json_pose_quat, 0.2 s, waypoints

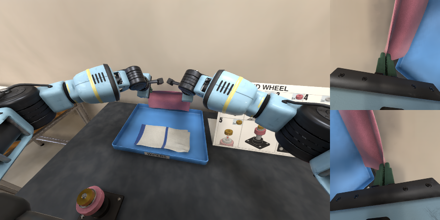R 736 -7 1011, 77 1 -64, 64 0 77, 2. L 737 200 1008, 76 -1 -65, -65 0 -76, 2. Base. Camera 202 16 1314, 77 14 -63, 18 -98 0
{"right": {"position": [0.736, -0.007, 1.011], "rotation": [0.297, 0.641, 0.640, 0.302], "gripper": 0.002}, "left": {"position": [0.737, 0.200, 1.008], "rotation": [0.294, -0.640, 0.645, -0.297], "gripper": 0.002}, "base": [0.000, 0.000, 0.000]}

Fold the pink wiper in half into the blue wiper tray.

{"right": {"position": [0.704, -0.008, 0.952], "rotation": [0.300, 0.639, 0.640, 0.304], "gripper": 0.000}, "left": {"position": [0.703, 0.198, 0.950], "rotation": [0.296, -0.639, 0.643, -0.302], "gripper": 0.000}, "base": [0.000, 0.000, -0.001]}
